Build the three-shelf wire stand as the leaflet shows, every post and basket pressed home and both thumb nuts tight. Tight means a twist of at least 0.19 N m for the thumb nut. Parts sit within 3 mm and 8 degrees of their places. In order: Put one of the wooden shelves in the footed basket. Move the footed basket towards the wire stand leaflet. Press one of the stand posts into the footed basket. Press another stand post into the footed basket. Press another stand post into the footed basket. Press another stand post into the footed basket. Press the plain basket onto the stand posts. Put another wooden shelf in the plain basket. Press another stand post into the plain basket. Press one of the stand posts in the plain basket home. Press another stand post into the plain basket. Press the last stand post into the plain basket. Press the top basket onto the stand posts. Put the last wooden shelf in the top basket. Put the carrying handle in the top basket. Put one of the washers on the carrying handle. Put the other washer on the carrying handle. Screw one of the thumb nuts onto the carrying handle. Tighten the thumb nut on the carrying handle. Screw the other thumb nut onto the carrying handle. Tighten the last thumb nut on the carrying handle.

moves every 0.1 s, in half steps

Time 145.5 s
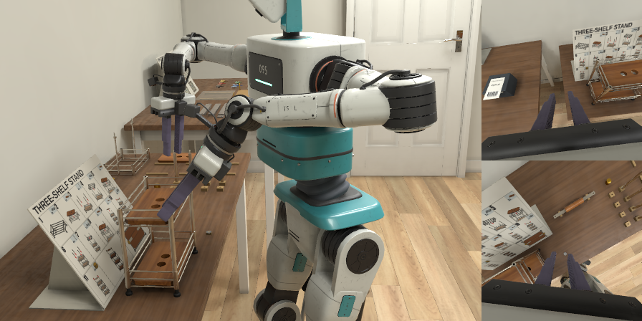C518 R446617639490599505573504568029e463548710 L458608504436577507511500599032e566547463

R517510603495528490500
R518512602495528492500
R519514600499528494500e617538551
R524516600499528494500
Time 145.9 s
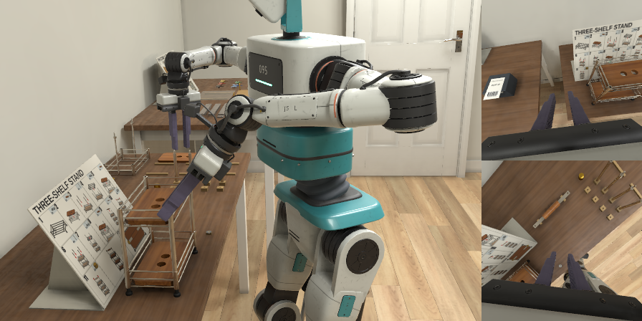C518 R450620661497600502586502551029e489555726 L458608504436577507511500599032e566547463

R528516598498526496500
R532518599499524497500
R535518598501524498500e614528504
R535518598503524499500
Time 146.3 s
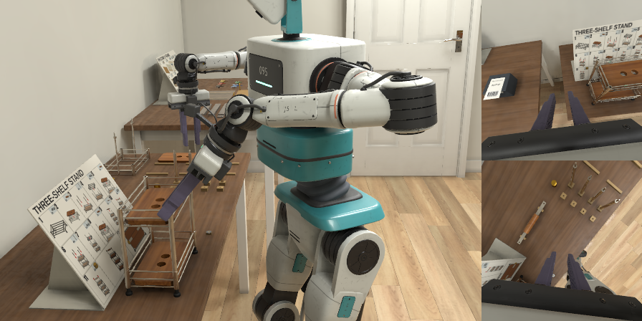C518 R457624683500600500594500534029e516562729 L458608504436577507511500599032e566547463

R536520599503522499500
R537520602503522499500e595512482
R535520598500524500500
R534518595500524500500
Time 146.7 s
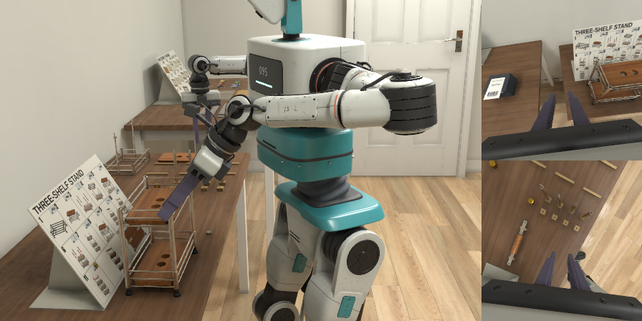C518 R465628704500600500599500517029e537565726 L458608504436577507511500599032e566547463

R534518595503522499500e556506479
R536520596503522499500
R534522595501522498500
R532524591501522498500e525504487
